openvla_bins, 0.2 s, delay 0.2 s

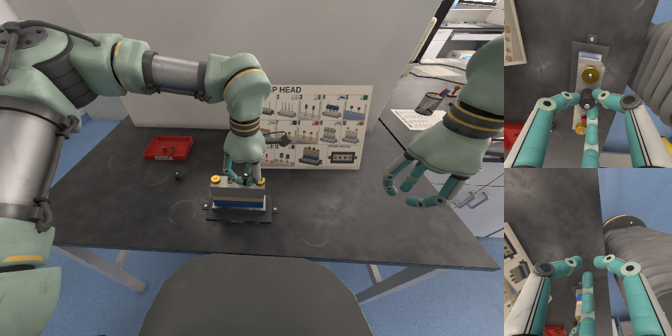R 305 47 365, 0 70 71, -68 52 -51, 21, tips 0 -18 147, 16 10 146, -16 9 147. L -15 25 481, 0 71 71, 57 58 -58, 17, tips 0 16 146, 9 -15 146, -17 0 145. Base. Head 3 45. Camera 1332, 0 -70 -71

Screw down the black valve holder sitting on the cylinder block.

128 128 128 128 128 128 37 128 128 128 128 128 128 128 128 128 128 128 128 128 128 128 2 128 128 128 128 128 128 128 128 128 128 128 128 128 128
